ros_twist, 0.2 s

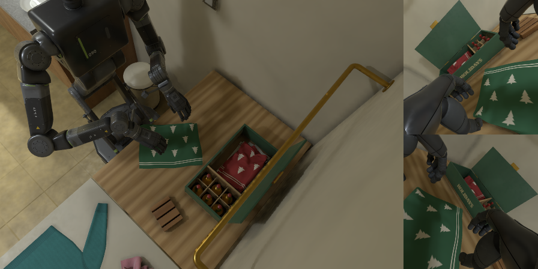R 438 -79 897, 16 3 -99, 85 50 15, 49, tips 15 15 124, 21 79 125, 4 79 125, -13 80 122, -28 81 109. L 402 104 898, 16 3 -99, -99 6 -16, 49, tips 15 -15 125, 21 -79 125, 4 -80 126, -13 -79 121, -28 -81 110. Base. Camera 849 -337 2052, -23 35 -91, 74 67 7

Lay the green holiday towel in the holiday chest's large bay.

right_twist: {linear: {x: 0.036, y: 0.017, z: -0.043}, angular: {x: -0.02, y: 0.08, z: 0.30}}
right_gripper: {position: 0.051}
right_thumb: {thumb_x: -0.001, thumb_y: -0.008, thumb_z: 0.000}
right_index: {index_x: 0.000, index_y: 0.008, index_z: 0.000}
right_middle: {middle_x: 0.000, middle_y: 0.009, middle_z: 0.000}
right_ring: {ring_x: 0.000, ring_y: 0.007, ring_z: 0.000}
right_little: {little_x: 0.000, little_y: 0.008, little_z: 0.000}
left_twist: {linear: {x: -0.018, y: -0.025, z: -0.043}, angular: {x: -0.07, y: 0.12, z: 0.35}}
left_gripper: {position: 0.051}
left_thumb: {thumb_x: -0.001, thumb_y: 0.007, thumb_z: 0.000}
left_index: {index_x: 0.000, index_y: 0.000, index_z: 0.000}
left_middle: {middle_x: 0.000, middle_y: 0.000, middle_z: 0.000}
left_ring: {ring_x: 0.000, ring_y: 0.000, ring_z: 0.000}
left_little: {little_x: 0.005, little_y: -0.004, little_z: 0.000}
cmd_vel: {linear: {x: 0.000, y: 0.000}, angular: {z: 0.00}}
